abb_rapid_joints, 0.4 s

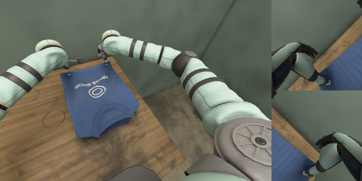R joints 76 48 -59 79 61 -70 73, 699 -190 121, 17 0 -98, 98 -1 18, 69, tips 12 -1 105, 18 80 106, 3 80 105. L joints 83 17 -54 58 51 -80 80, 701 -6 120, 17 0 -99, -98 1 -17, 70, tips 13 2 105, 18 -81 105, 3 -80 105. Torso joints 210. Base. Head -30 42. Camera 153 -43 526, 52 -37 -77, -49 -87 8
T_ROB_R: MoveAbsJ [75.9,48.0,-58.8,78.5,61.4,-70.1,73.3], vmax, fine, tool0;
T_ROB_R: g_MoveTo 68.9;
T_ROB_R: Set_thumb [12.2,-1.3,104.7];
T_ROB_R: Set_index [17.7,80.2,105.5];
T_ROB_R: Set_middle [3.1,80.0,105.4];
T_ROB_L: MoveAbsJ [83.3,17.2,-54.3,58.2,51.2,-80.1,80.5], vmax, fine, tool0;
T_ROB_L: g_MoveTo 69.7;
T_ROB_L: Set_thumb [12.8,1.8,104.8];
T_ROB_L: Set_index [17.8,-80.7,105.3];
T_ROB_L: Set_middle [3.0,-80.3,105.3];
Set_torso [209.5];
Set_base [0.0,0.0,0.0];
Set_head [-30.1,41.9];

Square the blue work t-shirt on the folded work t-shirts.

T_ROB_R: MoveAbsJ [78.1,51.6,-57.5,84.3,68.4,-77.5,75.6], vmax, fine, tool0;
T_ROB_R: g_MoveTo 79.7;
T_ROB_R: Set_thumb [12.7,-7.5,104.7];
T_ROB_R: Set_index [17.8,86.4,105.6];
T_ROB_R: Set_middle [3.1,85.9,105.4];
T_ROB_L: MoveAbsJ [85.0,20.4,-53.2,65.5,58.5,-89.6,84.1], vmax, fine, tool0;
T_ROB_L: g_MoveTo 80.1;
T_ROB_L: Set_thumb [12.7,7.5,104.3];
T_ROB_L: Set_index [17.9,-85.8,105.3];
T_ROB_L: Set_middle [3.0,-86.3,105.3];
Set_base [0.2,0.0,0.0];
